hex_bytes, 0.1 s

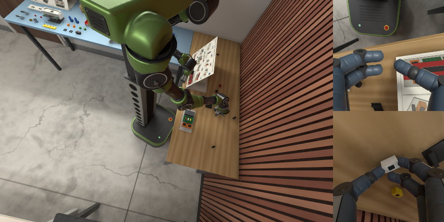R 565 1047 468, 14 96 24, -69 -8 72, 10, tips 0 -14 143, 12 21 147, -12 5 142. L 259 973 716, -11 99 -12, 52 16 84, 14, tips 0 16 129, 12 -15 131, -12 -15 130. Base. Camera 1069, 10 91 40, 99 -11 0

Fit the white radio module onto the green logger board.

7F38007D3800800800FFF8007F180980080C80680080D802800800800800800800E32800800800800800800800800800800800800
